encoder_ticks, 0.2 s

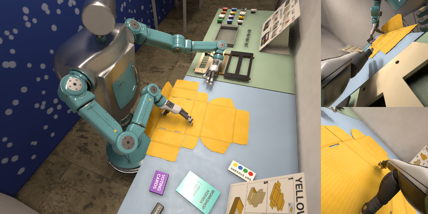R joints 58 16 -83 119 6 -104 86, 429 -10 785, 10 0 -100, 99 -3 10, 96, tips 15 -37 106, 25 131 110, 4 137 116. L joints 58 34 -11 33 85 -103 -107, 533 356 770, 1 -34 -94, -4 94 -34, 30, tips 56 -104 74, 27 -145 95, 4 -154 102. Torso joints 231. Base. Camera 669 -570 1590, -33 57 -75, 91 39 -11
2703,2236,1102,3399,2112,868,3025,96,15,-37,106,25,131,110,4,137,116,2710,2431,1923,2428,3012,878,830,30,56,-104,74,27,-145,95,4,-154,102,231,0,0,2048

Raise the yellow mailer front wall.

2696,2234,1085,3413,2085,855,3036,96,15,-37,106,25,131,110,4,137,115,2709,2432,1923,2428,3012,878,830,30,56,-104,75,26,-145,95,4,-154,102,231,0,0,2048
